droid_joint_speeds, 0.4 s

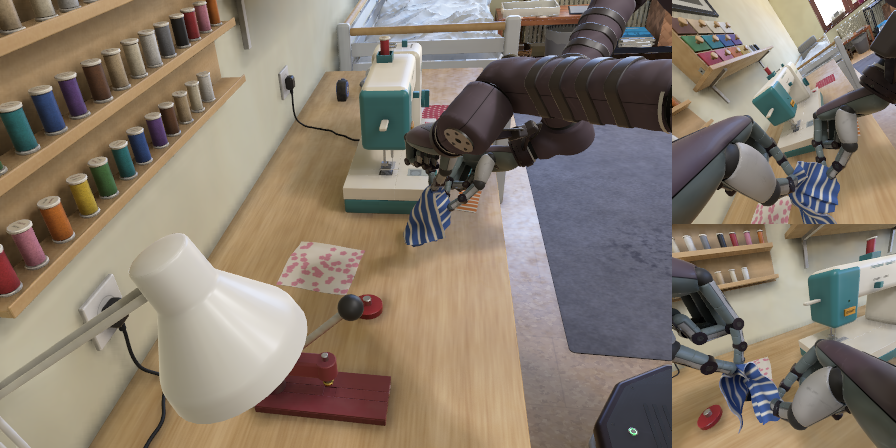R joints 19 40 41 115 43 -48 -11, 669 -57 131, 53 53 -66, 76 -65 9, 0, tips 15 35 140, 16 46 142, 7 38 66, -9 36 57, -23 35 51. L joints 19 49 53 85 -25 32 -39, 700 -14 200, 12 -26 -96, -40 87 -28, 0, tips 15 -35 141, 15 -49 141, 7 -38 66, -9 -37 58, -23 -35 52. Torso joints 461. Camera 677 841 674, 20 -81 -55, -98 -19 -8

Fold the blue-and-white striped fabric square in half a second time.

[-0.16, -0.14, -0.22, -0.30, 0.52, 0.49, -0.95, 1.00, 0.000, 0.000, 0.000, 0.000, 0.000, 0.000, 0.000, 0.000, 0.000, 0.000, 0.000, 0.000, 0.000, 0.000, 0.000, 0.16, 0.34, 0.34, -0.39, -0.03, 0.55, -0.51, 1.00, 0.000, 0.000, 0.000, 0.000, 0.000, 0.000, 0.000, 0.000, 0.000, 0.000, 0.000, 0.000, 0.000, 0.000, 0.000, 0.000]
